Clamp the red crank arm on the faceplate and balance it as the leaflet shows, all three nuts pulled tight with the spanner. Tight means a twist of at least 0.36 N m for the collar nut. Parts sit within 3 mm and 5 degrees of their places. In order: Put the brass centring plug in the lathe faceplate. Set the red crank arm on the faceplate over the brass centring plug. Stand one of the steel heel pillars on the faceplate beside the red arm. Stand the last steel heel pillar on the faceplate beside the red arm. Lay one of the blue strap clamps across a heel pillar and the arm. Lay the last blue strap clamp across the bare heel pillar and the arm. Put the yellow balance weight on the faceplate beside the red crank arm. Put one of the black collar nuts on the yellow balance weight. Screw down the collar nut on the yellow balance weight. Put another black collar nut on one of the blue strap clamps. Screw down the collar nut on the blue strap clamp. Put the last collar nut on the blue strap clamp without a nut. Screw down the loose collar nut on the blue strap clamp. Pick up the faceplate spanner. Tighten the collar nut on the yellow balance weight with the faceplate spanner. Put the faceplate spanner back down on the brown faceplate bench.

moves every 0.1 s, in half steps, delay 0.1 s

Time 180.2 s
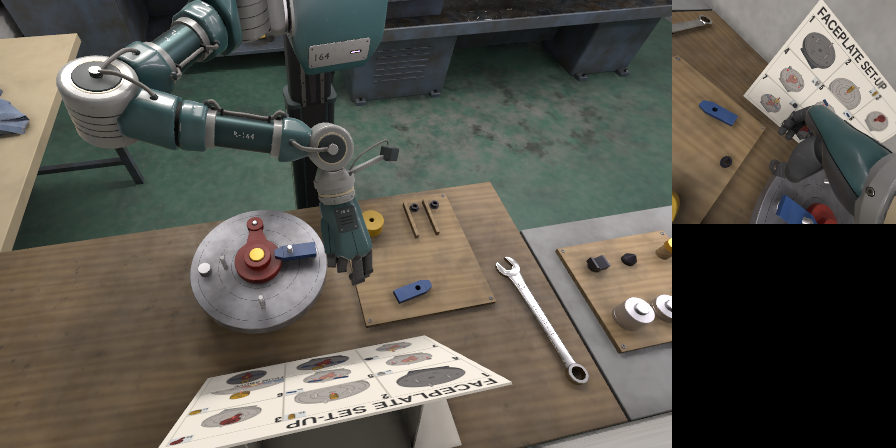C555 R514655337500600501534500406041t515519624i523575625m506575625r490540566l479539559e424589359

R602514501498494500500
R600522501500494500500e593516479
R592534501500496500500
R568552499498496500500
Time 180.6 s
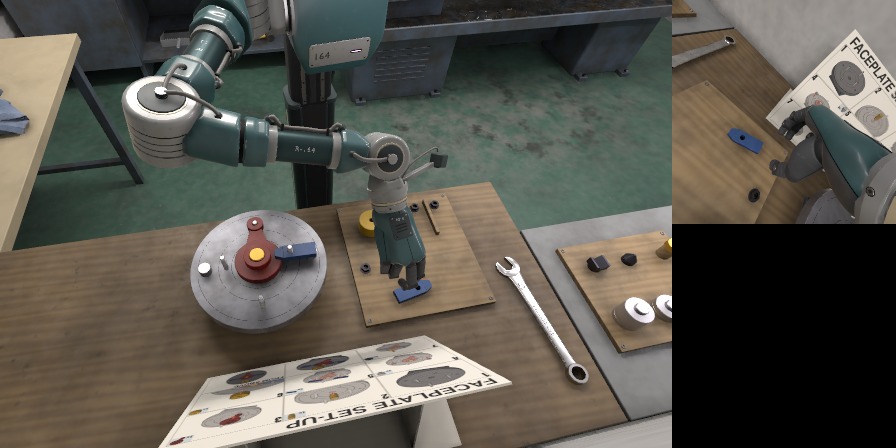C555 R535660336499600501537501407041t515518624i523575625m506575625r490540566l479539559e445593354

R543562502e546536498
R520556503
R506540501
R501520502
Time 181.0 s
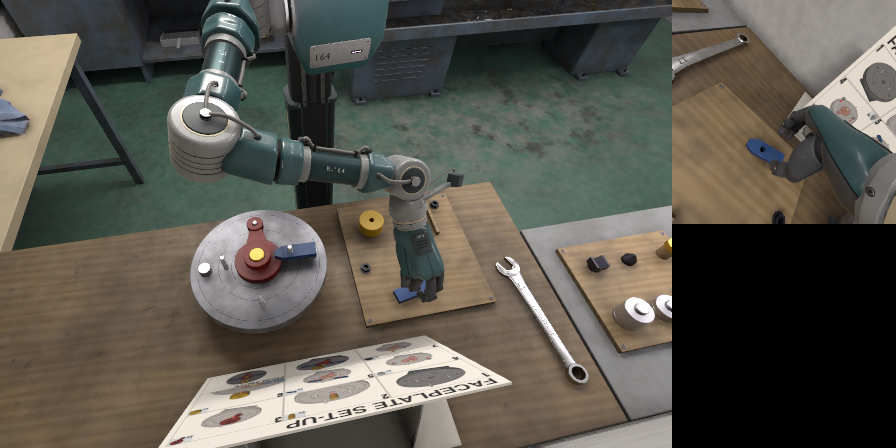C555 R541671336499600500538500408041t515518624i523575625m506575625r490540566l479539559e451598354

R500506502
hold
hold
R501514502
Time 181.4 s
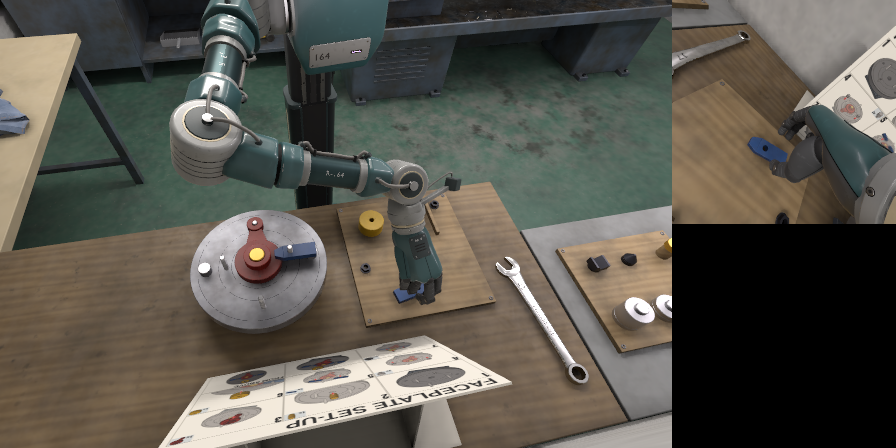C555 R541673336500600500538500408041t515518624i523575625m506575625r490540566l479539559e452600355

R501528504500498500500
R501532504
R500528502
R500524502
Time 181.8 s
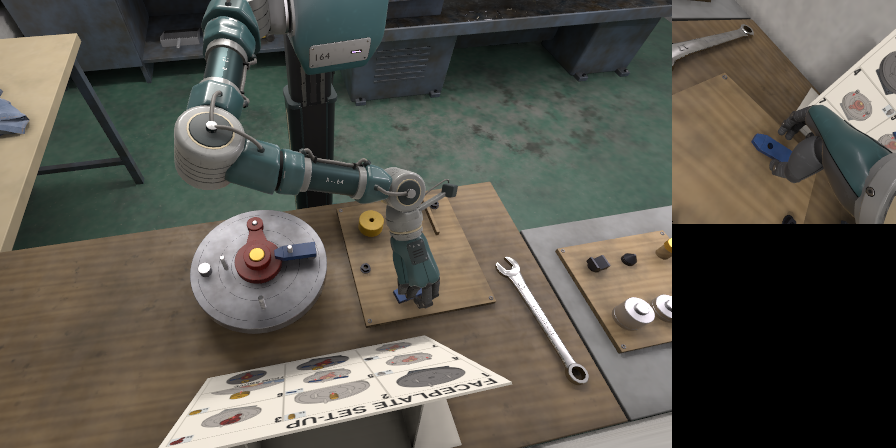C555 R541678336500600500539500408041t515518624i523575625m506575625r490540566l479539559e452603355

R501520502
R501512502
hold
hold
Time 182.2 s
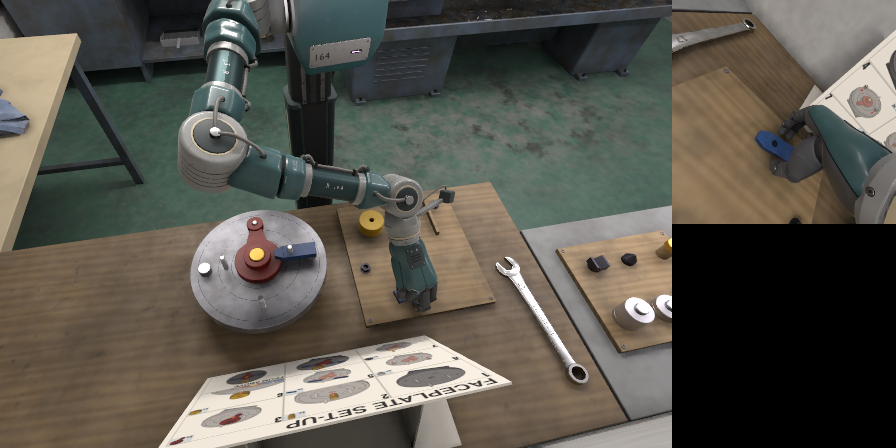C555 R541682336500600500539500408041t515518624i523575625m506575625r490540566l479539559e452606355

Rt500503500i500498500m500498500
Rt500505500i500496500m500496500
hold
Rt500506500i500496500m500496501
Rt500505500i500496501m500496501
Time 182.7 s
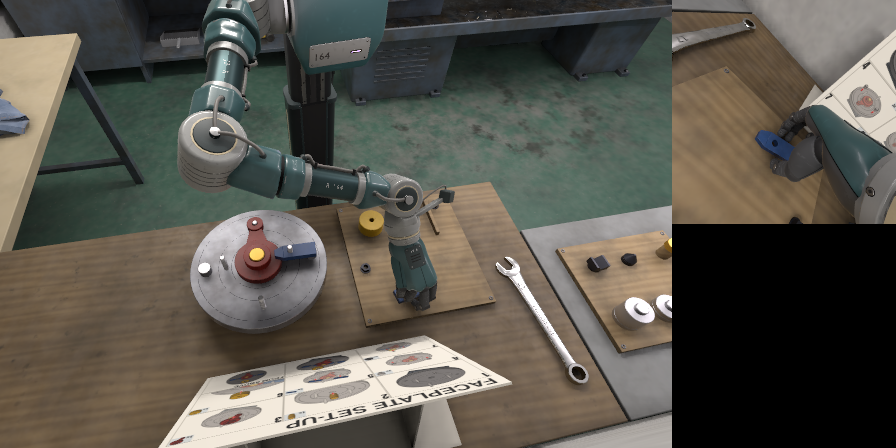C555 R541682336500600500539500408035t515521625i523571625m506571625r490540566l479539559e452606355

Rt500506500i500496500m500496500
Rt500506500i500495500m500494500
R501498504t500506500i500494500m500494500e504494499
R501492502t500507500i500495500m500499500
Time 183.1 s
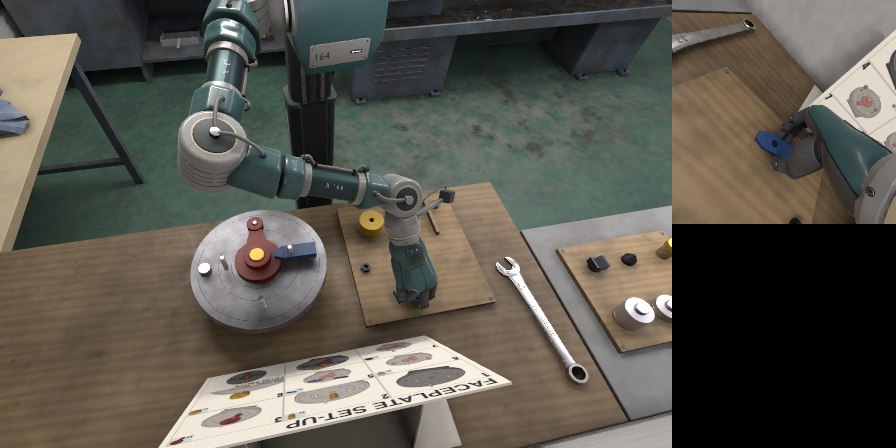C555 R541682336500600500539500408026t515525625i523566626m506566626r490540566l479539559e452606355

R501486502t500505499i500498499m500498499
R501480502t501511496i499496498m500495497r500500498l500500499
R501474502t502517494i499492497m500491496r500500497l501500497
R501472502t502518494i499491497m500491496
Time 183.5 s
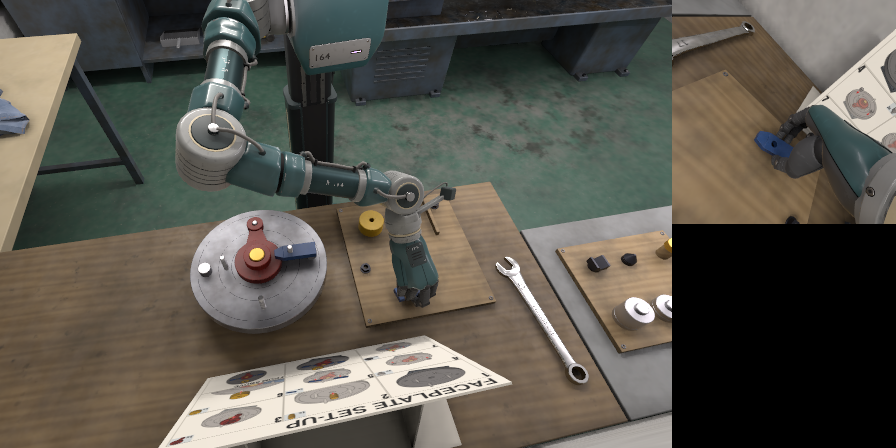C555 R541679336500600500539500408023t515527624i523565625m506565625r490540565l478539559e452604355

R501482502t502518495r500500497l501501497
Rr500500497
Rr500500497l500500498
Rr500500497l500500498
R500494502
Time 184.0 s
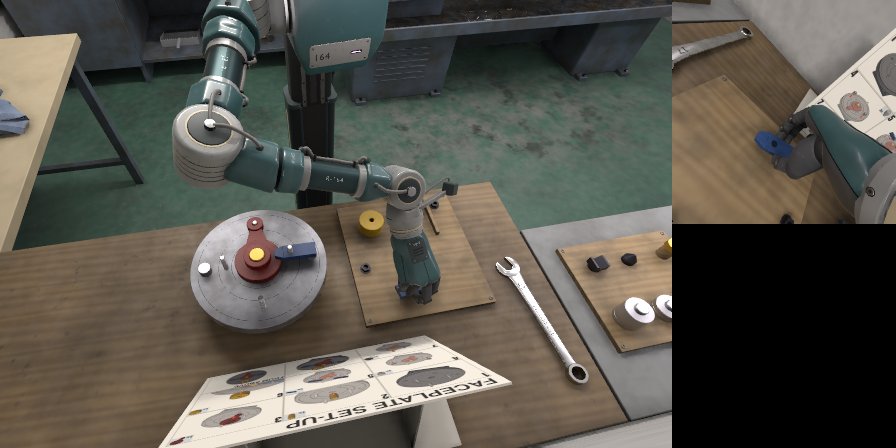C555 R541676336500600500539500408023t515527624i524565625m507565625r491540561l479540555e452602355

R497472503r500501497l500501498
R491448502e488466497
R475434502500502500500
R454432504500504500500r499501499l500501499
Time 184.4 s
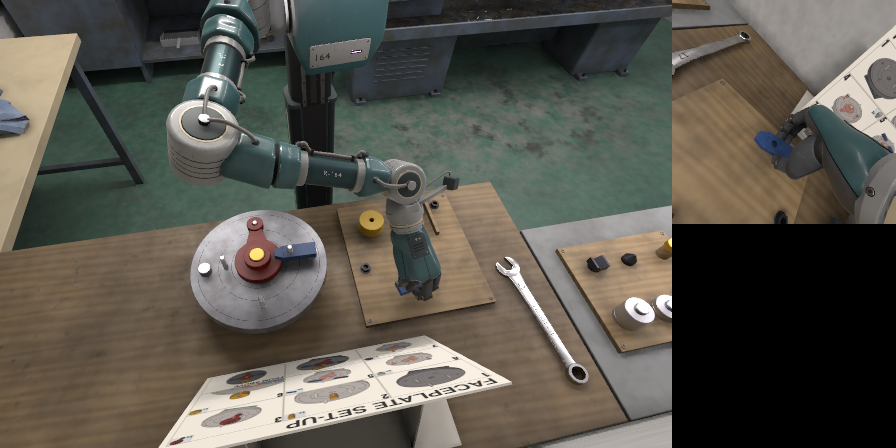C555 R540671336500600500539500408023t515527624i524565625m507565625r491541558l479540552e450599354

R427446504500506500500
R404462504500506500500e406476515
R394476506500506500500r500501499l500501499e399478526
R393482508500506502500e398482532
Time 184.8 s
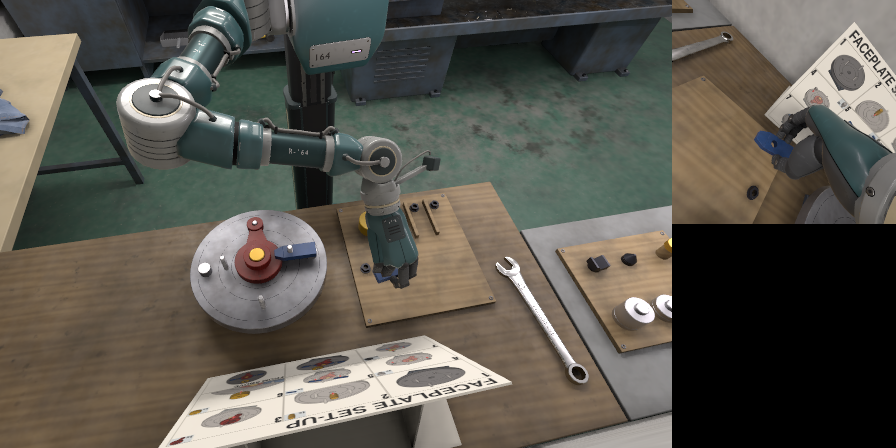C555 R525660336500600500536500407023t515527624i524565625m507565625r490541557l478541552e434592356

R393482508501506502500e396492541
R393482508501506502500e396490550
R392484506500506500500e398490560
R392484504500506500500
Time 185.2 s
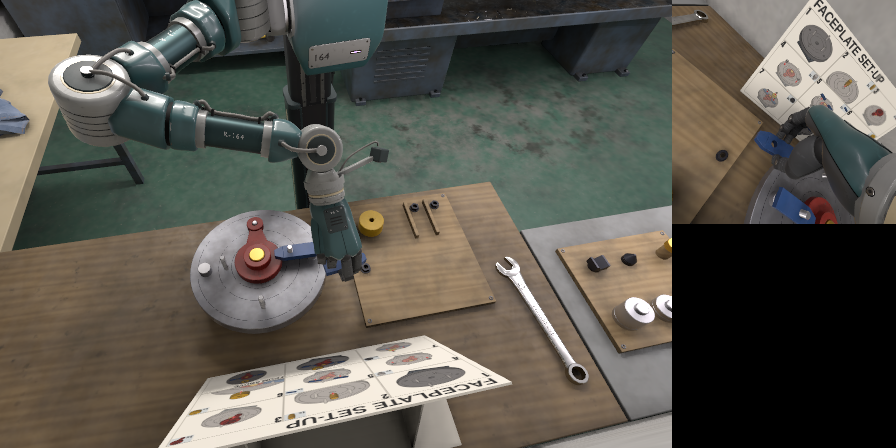C555 R501656337500600500531500405023t515527624i524565625m507565625r490542556l478542551e412589365

R392486506500508502500
R394484506500508502500
R394486506500506502500
R392484504500506500500
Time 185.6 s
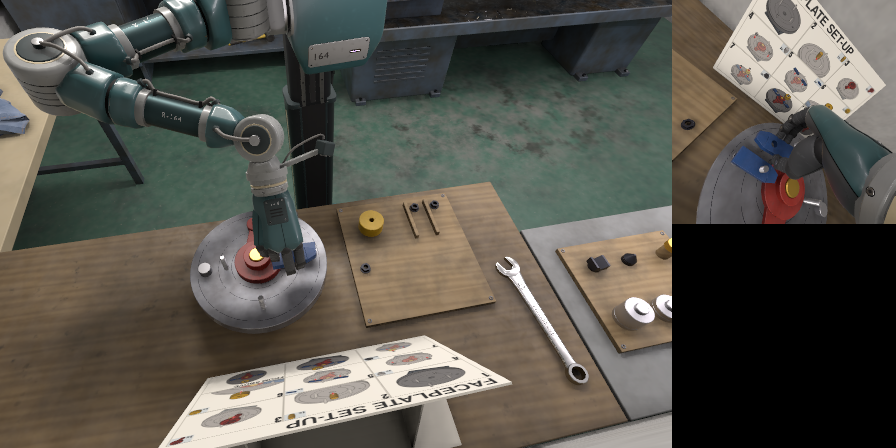C555 R477653338500600499526499403023t515527624i524565625m507565625r490542556l478542551e391589381

R392482504500506500500
R398484505501506502500
R414492507501506502500
R436502503
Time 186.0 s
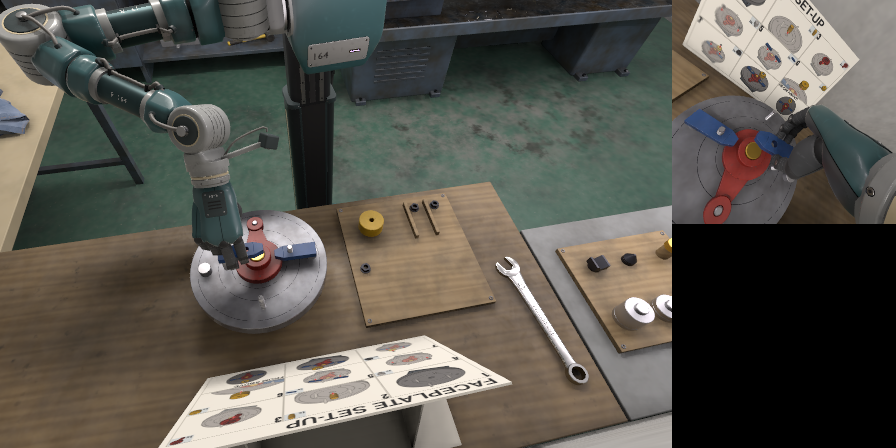C555 R454650339499600500522500402023t515527624i524565625m507565625r490542556l478542551e376591403

R462514504500502500500
R485522503
R498516501
R500506502
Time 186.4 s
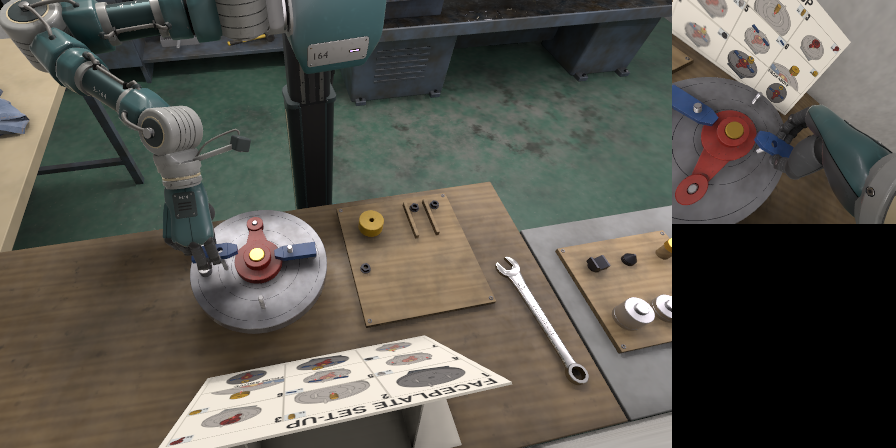C555 R444653339499600500520500402023t515527624i524565625m507565625r490542556l478542551e373593412

hold
hold
hold
hold
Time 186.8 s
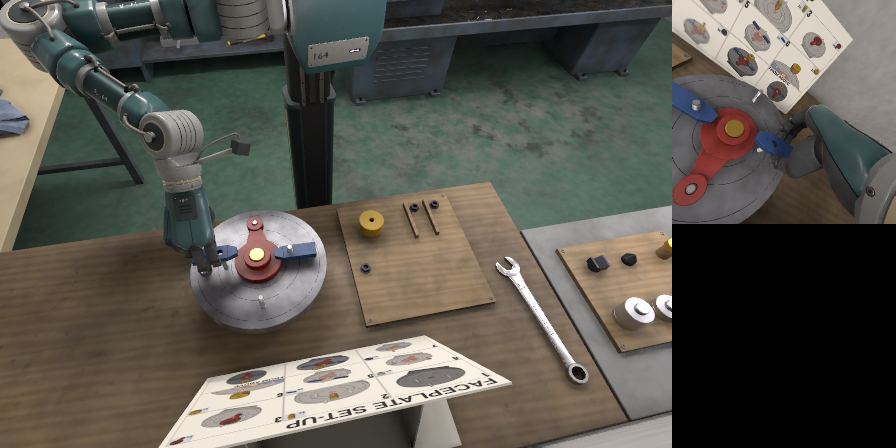C555 R444654339499600500520500402023t515527624i524565625m507565625r490542556l478542551e373593412

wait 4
R503502503498504501500
R505508503496506501500
R505512503
R501514504
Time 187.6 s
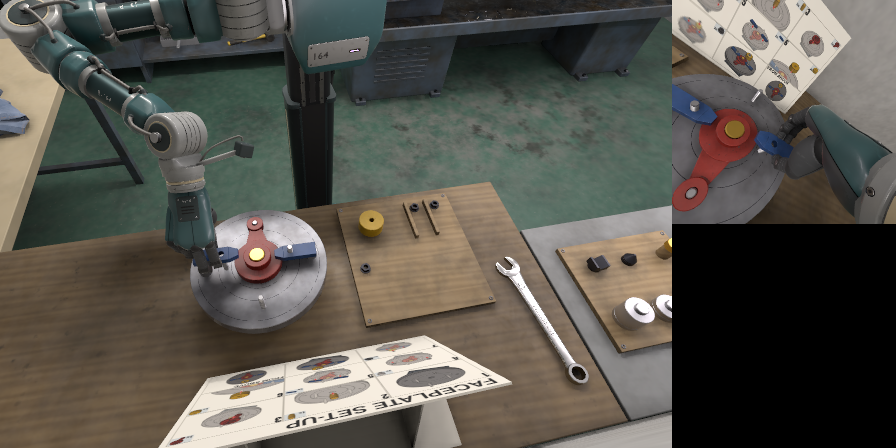C555 R444655339499600498517498402023t515527624i524565625m507565625r490542556l478542551e373593411

R501518502
R501524502
R501522502
R501518502
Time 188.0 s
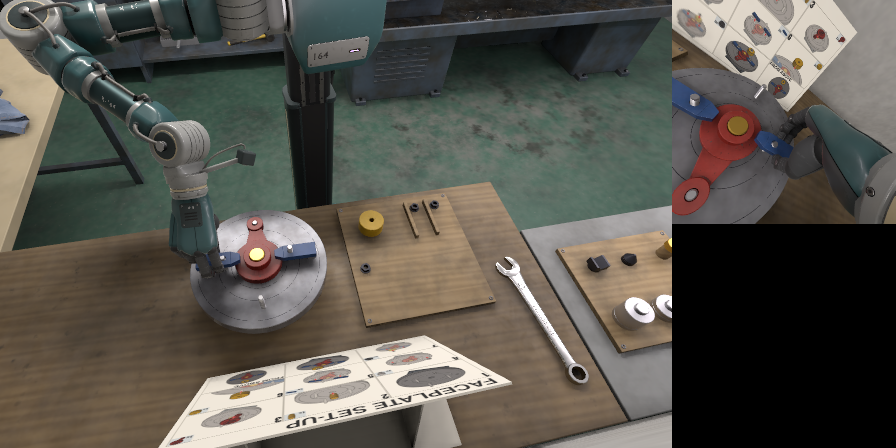C555 R444660339499600498517499402022t515527624i524565625m507565625r490542556l478542551e373593410

R501508502
Rt503518495m499492497r500501500
hold
hold
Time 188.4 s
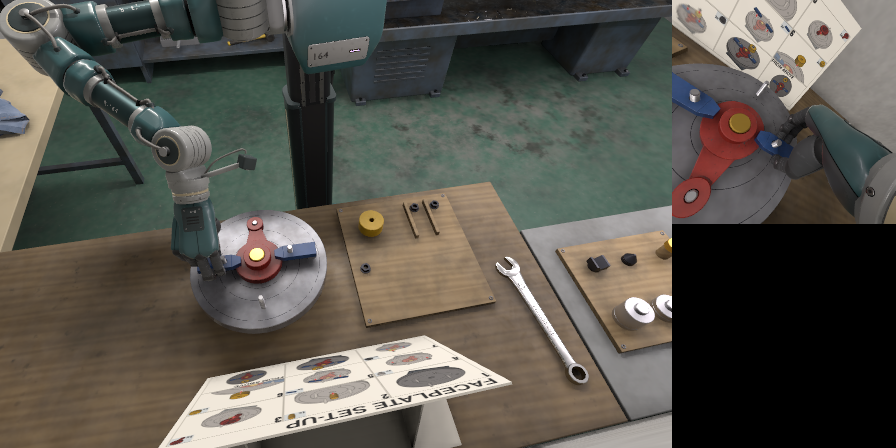C555 R444662339499600498517499402023t515527624i524565625m506565625r490543556l478542551e374593410

Rt501509498i499495499m500496499
Rt499500500i500499500m501500500r500499500
Rt500499500i500501500m500501500
Rt500499500i500502500m500502500
